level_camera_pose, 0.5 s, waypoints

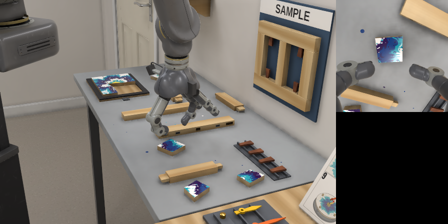R 18 462 958, -1 99 10, 74 -6 67, 51, tips 0 -38 161, 30 122 159, 0 36 162, -30 125 157. Base. Camera 1355, 0 40 92, 100 0 0
R505616489499599510574494567051t500500500i500500500m500500500r500500500 B500500500

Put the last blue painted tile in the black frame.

R505619489492599511577499564051i500504496
